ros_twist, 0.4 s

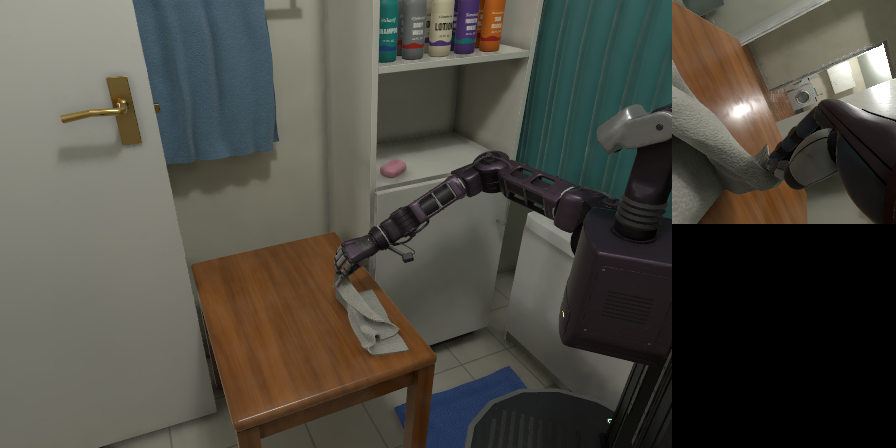R 616 -90 592, 52 10 -85, 42 84 35, 0, tips 15 29 103, 16 36 103, 3 39 106, -11 39 103, -23 40 92. Camera 239 829 1299, 34 -80 -49, -92 -38 -2

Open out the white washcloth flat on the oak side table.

twist: {linear: {x: 0.011, y: 0.006, z: 0.013}, angular: {x: -0.03, y: -0.17, z: 0.37}}
gripper: {position: 0.000}
thumb: {thumb_x: 0.000, thumb_y: 0.000, thumb_z: 0.000}
index: {index_x: 0.000, index_y: 0.000, index_z: 0.000}
middle: {middle_x: 0.000, middle_y: 0.000, middle_z: 0.000}
ring: {ring_x: 0.000, ring_y: 0.000, ring_z: 0.000}
little: {little_x: 0.000, little_y: 0.000, little_z: 0.000}
